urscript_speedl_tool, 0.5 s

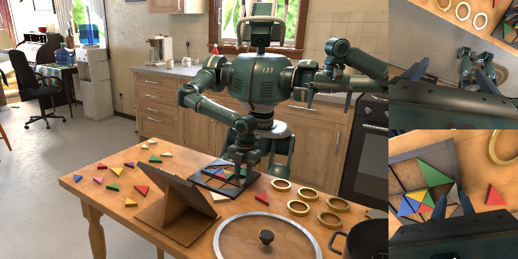R 176 558 941, 0 100 0, 79 0 -62, 32. L 477 308 1007, 0 100 0, -89 0 46, 110. Base. Camera 590, 0 36 93, 100 1 0

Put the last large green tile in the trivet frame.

speedl(in_tool([0.000, -0.001, -0.014, 0.00, 0.00, 0.00]), a=5) # right
rq_move(180) # right
speedl(in_tool([0.000, 0.000, 0.000, 0.00, 0.00, 0.00]), a=5) # left
rq_move(0) # left
set_base([0.000, 0.000, 0.000])
